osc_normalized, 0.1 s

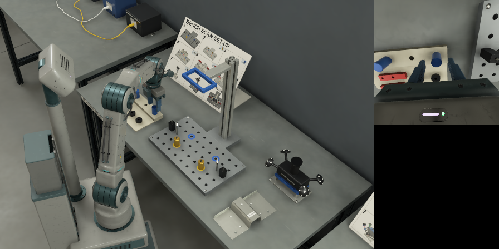R 330 393 71, 0 0 -100, 37 -93 0, 50. Base. Camera 4 -1141 1504, 21 68 -70, 96 -28 2

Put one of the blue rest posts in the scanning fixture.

[0.002, -0.001, -0.051, 0.000, 0.000, 0.000, 0.08, 0.000, 0.000, 0.000]
